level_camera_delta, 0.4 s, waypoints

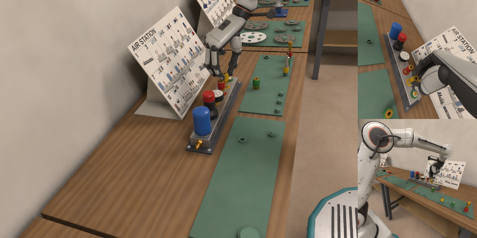R 99 506 956, 0 100 0, -93 0 -36, 16, tips 21 47 176, 34 85 178, 9 85 178, -14 60 80, -31 59 72. Base. Camera 598, -8 58 81, 99 13 0

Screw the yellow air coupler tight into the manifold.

R500499499500554500485t501514496i498493498m500494498r500501499l501500500 B500500500
